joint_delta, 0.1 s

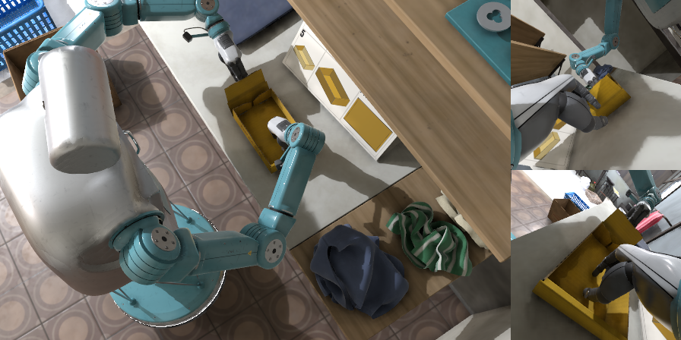R joints 48 16 -39 81 65 -81 -52, 501 -52 817, 1 0 -100, 2 100 0, 17, tips 15 24 124, 15 70 125, 7 43 74. L joints 63 44 -70 70 139 -65 -94, 504 161 860, -1 -50 -87, 3 86 -50, 11, tips 15 -28 124, 15 -64 125, 6 -44 74. Torso joints 281. Base. Camera 173 -546 2155, 16 32 -93, 83 -55 -5

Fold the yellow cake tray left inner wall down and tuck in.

R491501499491500507492501t506500501i499500500m500500500 L508477497547472552555501t500500500i500500500m500500500 B500500500
